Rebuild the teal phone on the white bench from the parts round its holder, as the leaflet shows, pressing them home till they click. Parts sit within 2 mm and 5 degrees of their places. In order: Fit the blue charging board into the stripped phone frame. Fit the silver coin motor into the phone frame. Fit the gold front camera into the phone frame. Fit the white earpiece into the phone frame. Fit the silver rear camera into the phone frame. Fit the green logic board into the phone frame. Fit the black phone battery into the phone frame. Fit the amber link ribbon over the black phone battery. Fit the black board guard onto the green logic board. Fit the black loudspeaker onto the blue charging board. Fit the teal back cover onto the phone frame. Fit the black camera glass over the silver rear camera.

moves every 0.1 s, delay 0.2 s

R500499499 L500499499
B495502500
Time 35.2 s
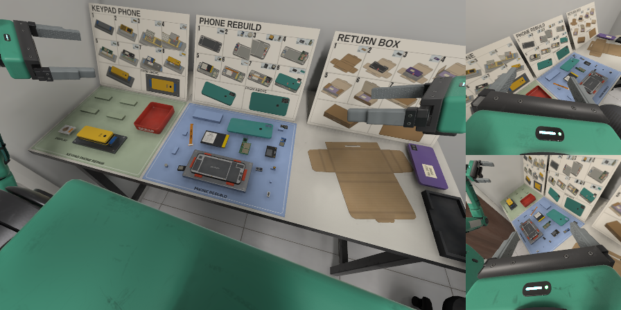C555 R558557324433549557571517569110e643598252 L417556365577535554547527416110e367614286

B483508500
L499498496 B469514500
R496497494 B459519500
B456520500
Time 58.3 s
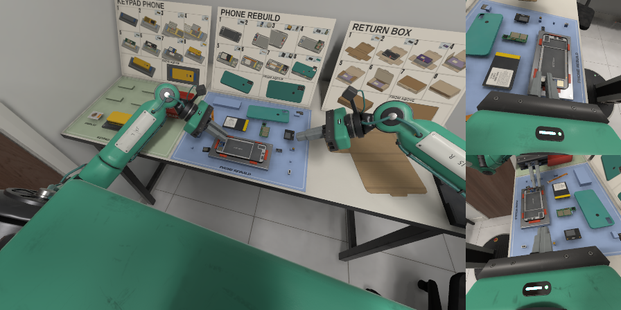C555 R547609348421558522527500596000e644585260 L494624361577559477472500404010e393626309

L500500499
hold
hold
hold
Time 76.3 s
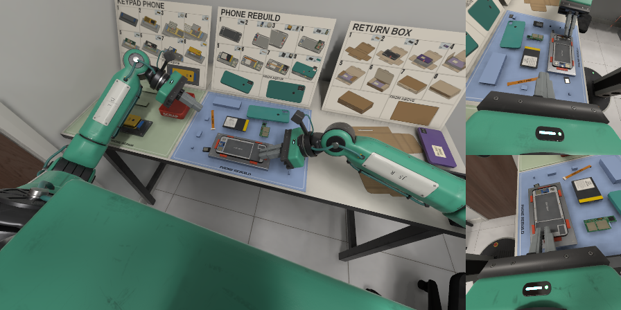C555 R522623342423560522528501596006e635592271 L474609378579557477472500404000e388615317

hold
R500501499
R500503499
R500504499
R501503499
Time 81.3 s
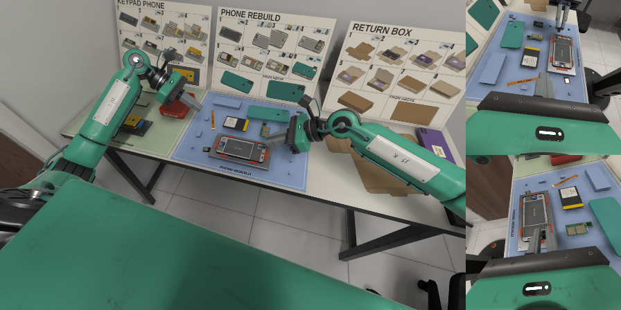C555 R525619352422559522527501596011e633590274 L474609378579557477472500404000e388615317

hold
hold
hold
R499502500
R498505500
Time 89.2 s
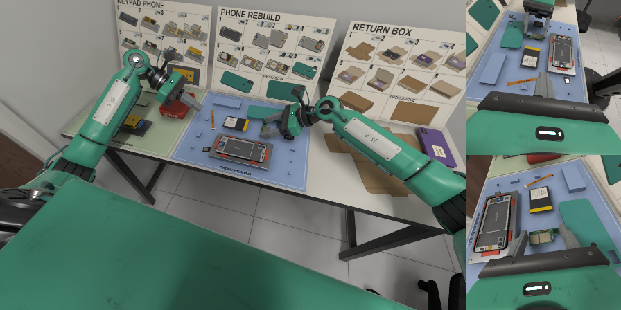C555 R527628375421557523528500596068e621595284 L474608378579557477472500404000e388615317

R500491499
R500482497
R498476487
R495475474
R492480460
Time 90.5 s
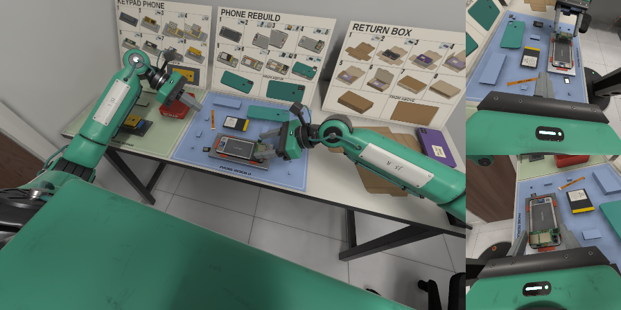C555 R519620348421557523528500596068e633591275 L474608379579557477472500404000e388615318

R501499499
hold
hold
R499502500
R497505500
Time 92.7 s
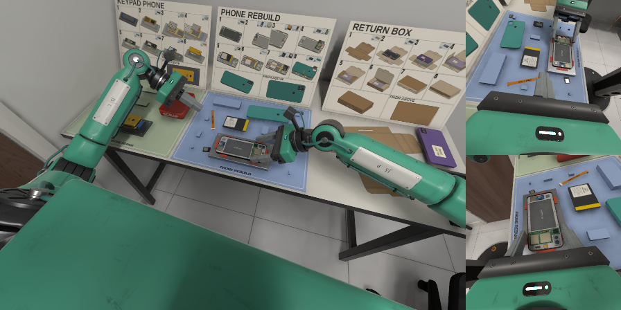C555 R517624348421558522528501596073e631593276 L474609378579557477472500404000e388615317

R500499498500500500460
R500499499500500500460
R501499499501500500460
R501499499501500500470
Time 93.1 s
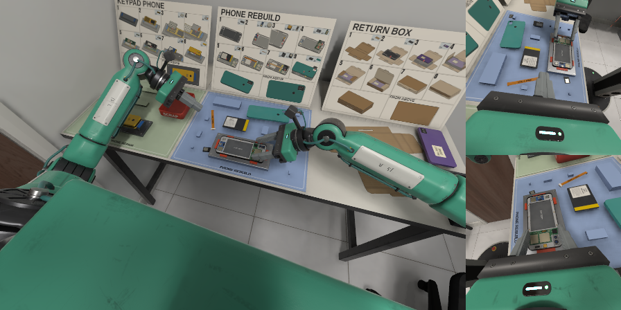C555 R518624348422558522528501596048e631592275 L474609378579557477472500404000e388615317

hold
hold
hold
R500501499
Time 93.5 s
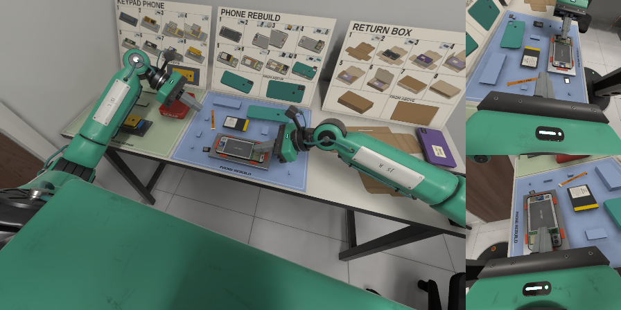C555 R518624348422558523528501596000e631592275 L474609378579557477472500404000e388615317

R500503499
R500504498
R500504498
hold
hold
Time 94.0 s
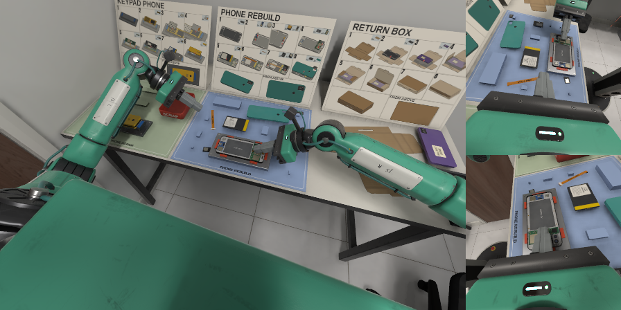C555 R518625348422558523528500596000e631593275 L474609378579557477472500404000e388615317

hold
R501494500
R500487502
R496481512
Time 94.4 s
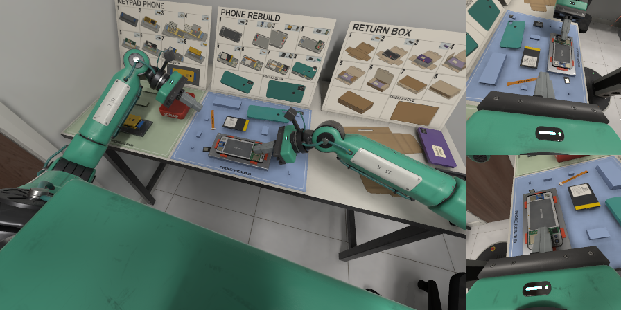C555 R518625348421558523528500596000e631593275 L474609379579557477472500404000e388615318

R491482524500500500540
R487486535500500500540
R484491542500500500540
R484496544500500501540
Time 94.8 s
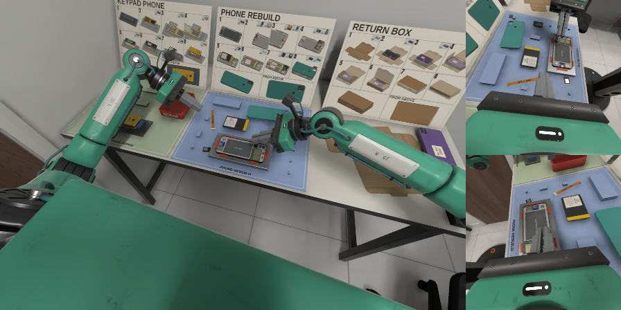C555 R515618356421558523528501596015e628590280 L474608379579557477472500404000e388615318

R484501543500500501531
R485507537
R486510530
R489513517
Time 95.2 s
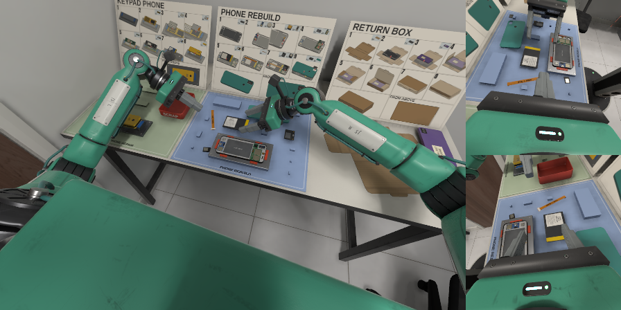C555 R508618375421557522527502596075e615590292 L474609378579557477472500404000e388615317

R492513507
R496508501
R500502499
hold
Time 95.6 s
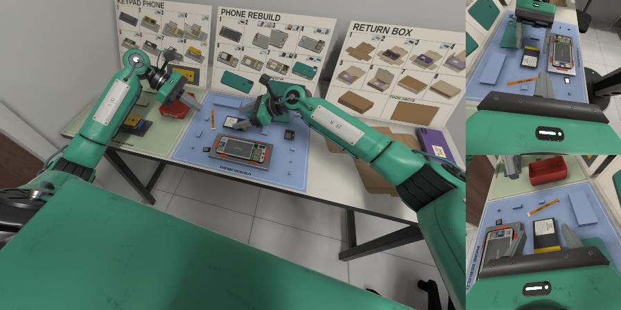C555 R503623382421557522527501596075e605592297 L474609378579557477472500404000e388615317

hold
R500499499
hold
R500499499500500500497
R499502499
R497506500501500500497
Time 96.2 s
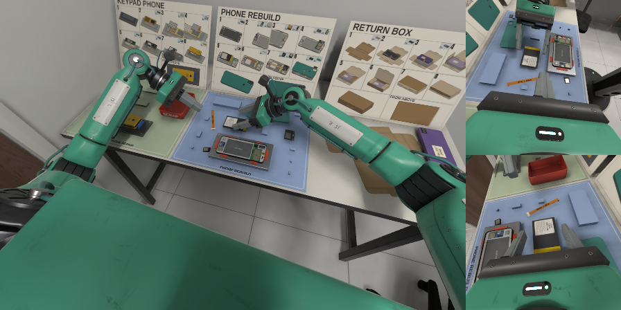C555 R503624382421557522528501596075e605593297 L474609378579557477472500404000e388615317

R496508500
R496507500500500500497
R498504500
hold
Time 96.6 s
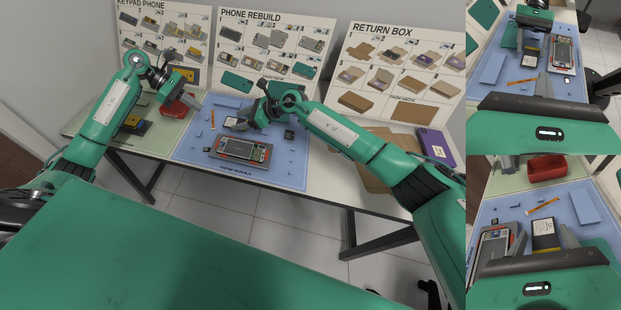C555 R502627382421557522528501596066e604594297 L474609378579557477472500404000e388615317

hold
R501499498501500500497
hold
R501499499500500500497
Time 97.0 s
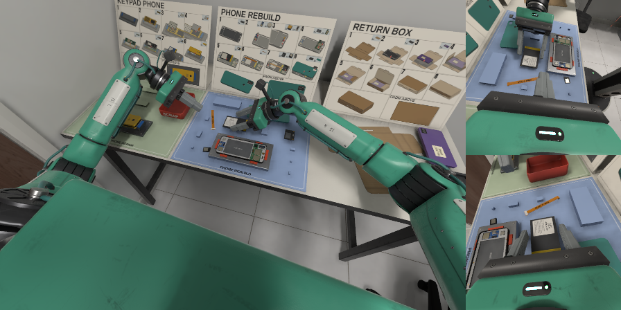C555 R501627382421557522528501596063e603595297 L474609378579557477472500404000e388615317

hold
R500498499500500500497
hold
R500499499500500500497
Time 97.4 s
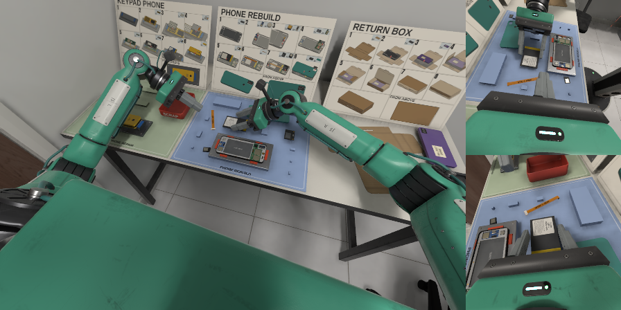C555 R502627382421557522528501596059e603595297 L474609378579557477472500404000e388615317

hold
R501499499500500500497
R501498498500500500497
R501498498500500500497
R500499499501500500497
R500499499501500500497
R500498499500500500497
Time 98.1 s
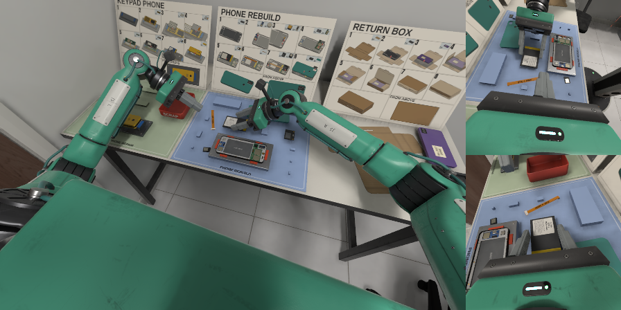C555 R502627382421557522528501596058e603594297 L474609378579557477472500404000e388615317

R501492499500500500497
R501486497500500500497
R502479491500500500497
R503476483500500500497
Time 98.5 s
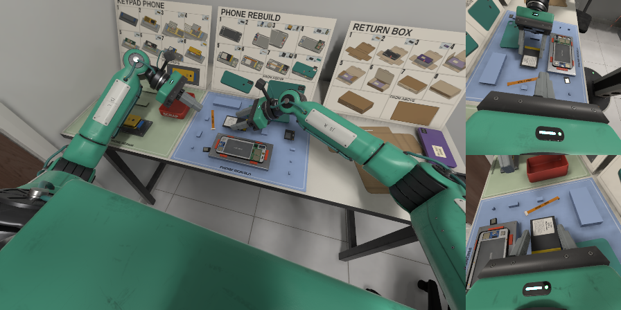C555 R501626382421557522528500596058e603594298 L474609378579557477472500404000e388615317

R505480470500500500497
R507487458500500500497
R509493452e531496480
R508497453500499501497e528497480
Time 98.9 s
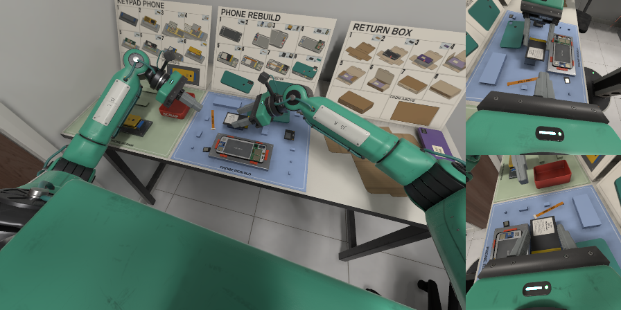C555 R503618375421558522528501596058e610590296 L474609378579557477472500404000e388615317

R505503458500499501497e521501482
R502507466e514505485
R499510481
R496512493
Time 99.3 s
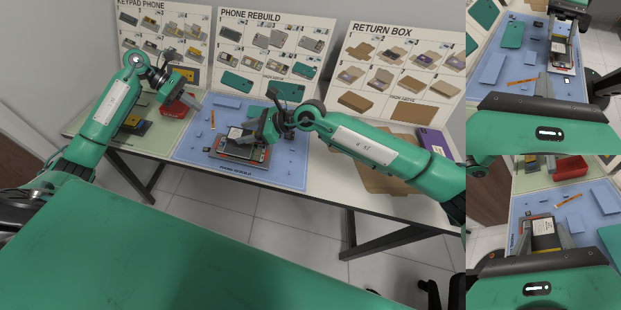C555 R505617356421557523528500596058e622589287 L474608378579557477472500404000e388615317

hold
R499502499
hold
R501499498500500500497
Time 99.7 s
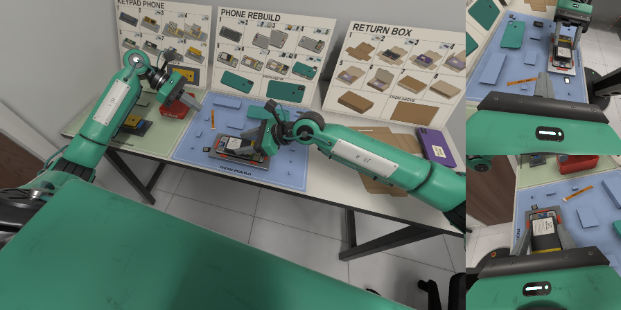C555 R504621352421557522527501596058e623591285 L474609378579557477472500404000e388615317

R501498499500500500497
R500498499500500500497
R500499499500500500497
R500499499500500500497
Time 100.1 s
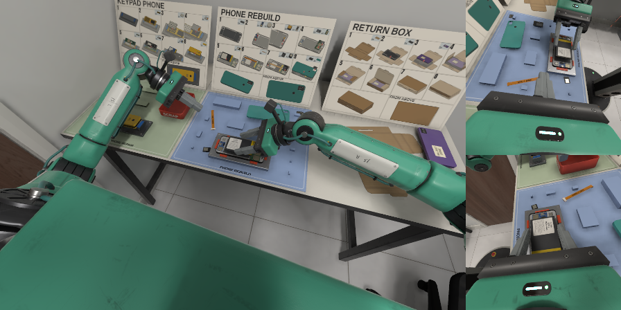C555 R504622352421557522527501596058e623591285 L474609378579557477472500404000e388615317

R501499499501500500497
R501499499501500500497
hold
R500499499
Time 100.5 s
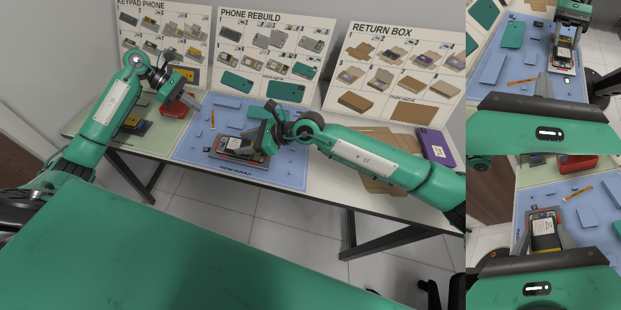C555 R504622352421557522527500596058e623591285 L474609378579557477472500404000e388615317

R499502499
R498505499500500500497
R497506499
R497505499
R498503499
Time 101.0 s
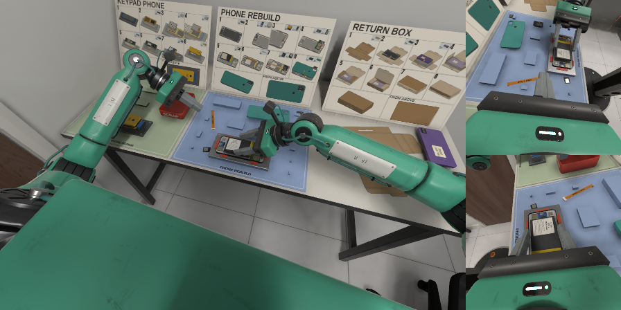C555 R504623352421557522527500596058e622592285 L474609378579557477472500404000e388615317

R500501499500501500503
hold
hold
hold
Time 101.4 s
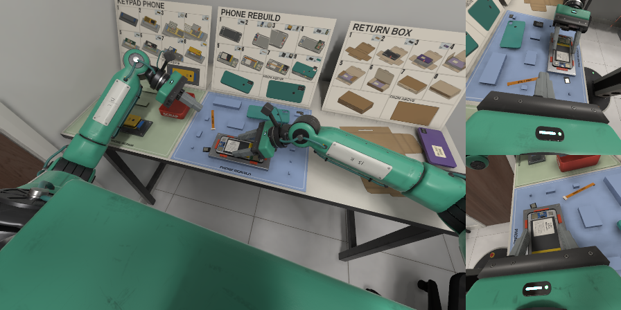C555 R503625352421557523528500596061e622593285 L474609378579557477472500404000e388615317

R500496499
R499494499499500500500
hold
hold
hold
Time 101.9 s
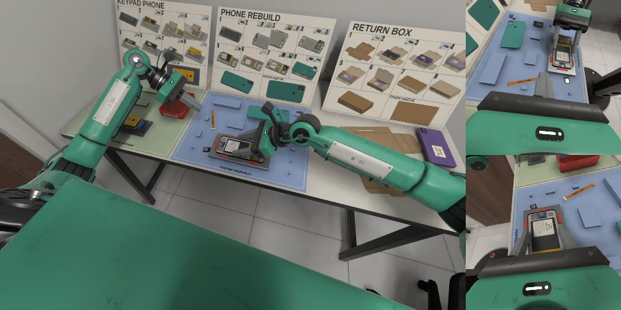C555 R503624352421558523528501596061e621592286 L474609378579557477472500404000e388615317

R501499499501500500460
R501499499501500500460
R500499498500500500460
R500499498500500500475
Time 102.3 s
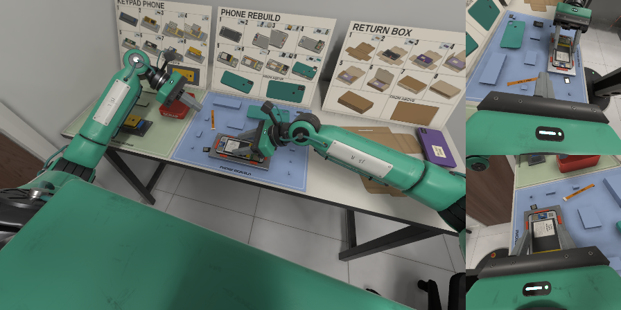C555 R503623352421558523528501596047e621592286 L474609378579557477472500404000e388615317

hold
hold
R501500499
R501502499
R500503499
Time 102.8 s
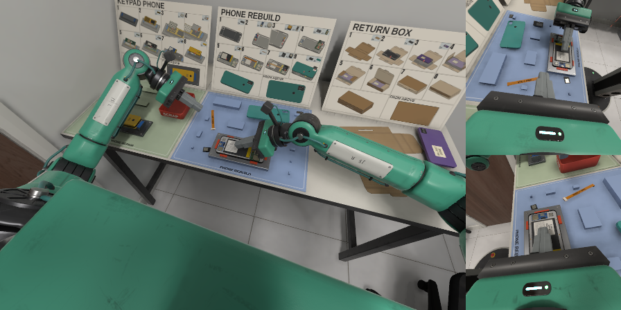C555 R503623352421558523528501596000e622592286 L474609378579557477472500404000e388615317

R500503499
R500502499
hold
hold
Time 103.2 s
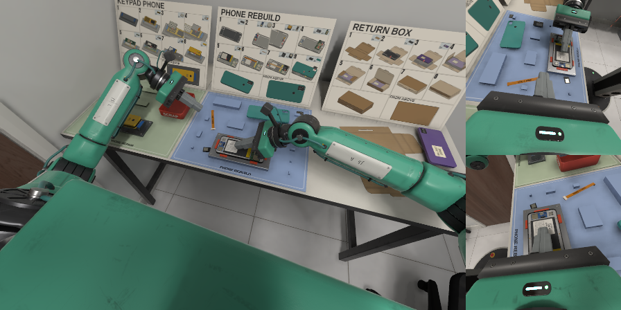C555 R503625352421558523528501596000e621593286 L474609378579557477472500404000e388615317

hold
R500492500 L493499497
R499485502499502499500 L485499495
R494483509499509499500 L473499493
R490487516499515499526 L464499490
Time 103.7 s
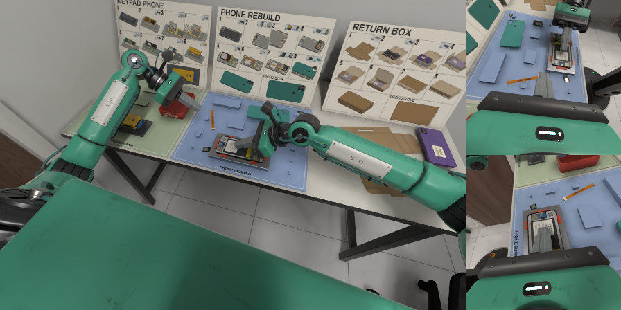C555 R502623352422558523529501596000e621592286 L472609378579557477472500404000e387615317

R488491519498517499500 L460499489
R489493520498518499500 L462499490
R489495521499519498500 L471499493
R489496520499519498500e476506514 L481499495e493498492
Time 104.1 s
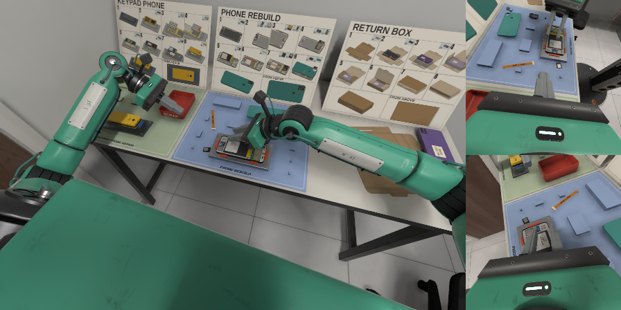C555 R498618360429560537548503588026e618589291 L456609375579557477472500404000e378612310

R489497520499518499500e474507513 L490499496
R490497521498518499500e472508513
R489498520498518499500e469508513
R489499519499519499500
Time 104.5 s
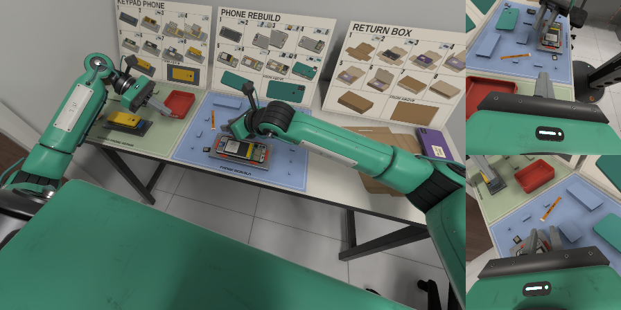C555 R494617369443563553570503572026e608591296 L449609373579557477472500404000e374611305

R489500519499519498500
R489501520498518498500
R489501520498518498500
R490502519499518498500
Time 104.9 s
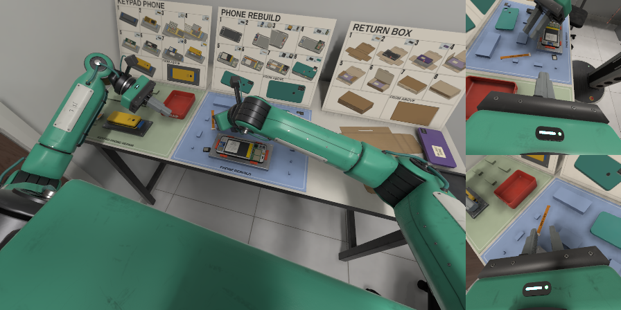C555 R489617378461566564587503550026e595594302 L449609373579557477472500404000e374611305

R489503519499518499500
R489504518498518499500e462488513
R489508518498517498500e466477515
R491511519499514498500e469473514
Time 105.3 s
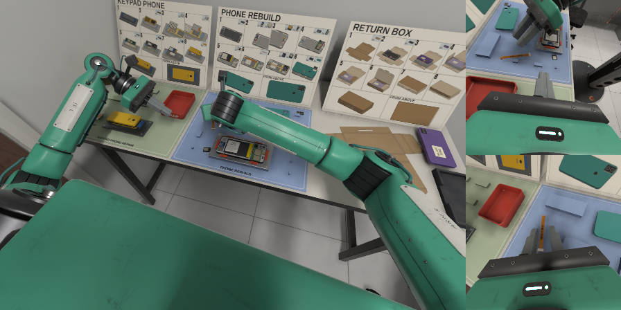C555 R484619388480568570597503525026e579595306 L449609373579557477472500404000e374611305

R495514515500508499500e479480509
R499513509500503500500e490486505
R501509502e496493503
hold
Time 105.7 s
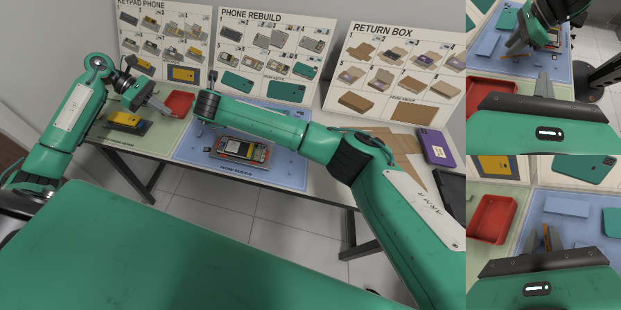C555 R481625395494569572600501508026e567585312 L449609373579557477472500404000e374611305

hold
hold
R501499499
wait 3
R500503501500500500497
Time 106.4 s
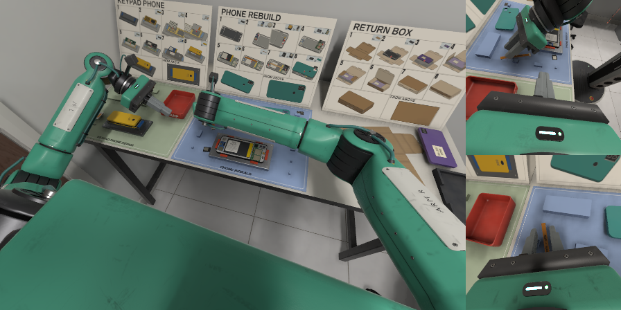C555 R481626396494570572600501508026e566583313 L449609373579557477472500404000e374611305

R500506503500500500496
R501508503500500500508
R501507503500500500497
R501504502
hold
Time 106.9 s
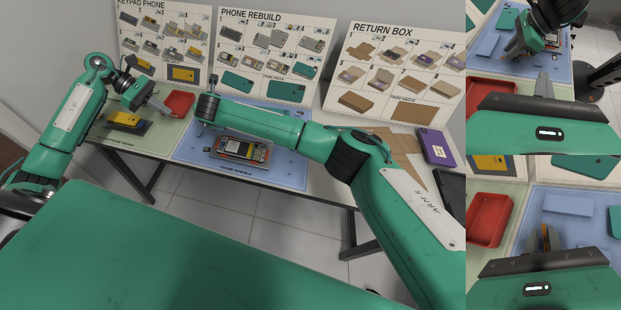C555 R481629397494570571600501508024e565584312 L449609373579557477472500404000e374611305

hold
R501499498500500500497
R500499498500500500496
R500499499
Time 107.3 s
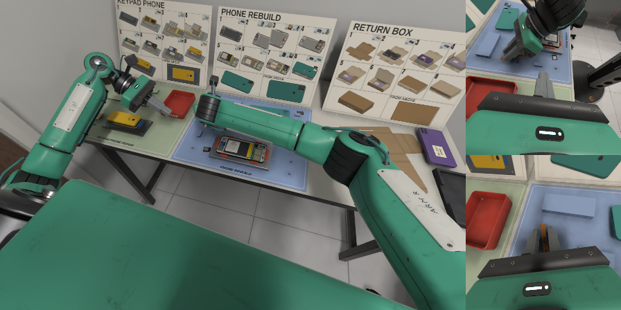C555 R481630398494570571600501508019e565584312 L449609373579557477472500404000e374611305

R501498499500500500497
R501498499
R501498499500500500497
R500499499
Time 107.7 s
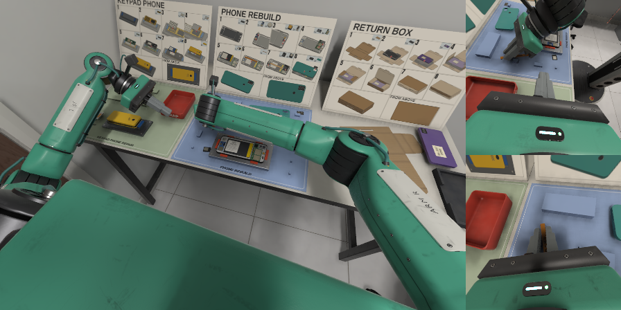C555 R481630398494570571600501508012e565584312 L449609373579557477472500404000e374611305

hold
hold
hold
R501491499
R501482498500499500500
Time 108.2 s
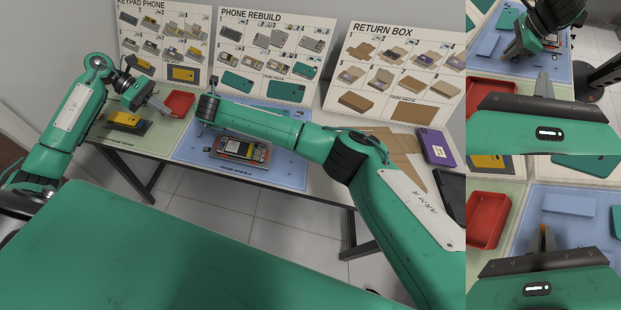C555 R481630398494570571600501508009e564584312 L449609373579557477472500404000e374611305

R502474495499497499500
R504471491497494499500
R506475487494490499500
R508482482492486498500
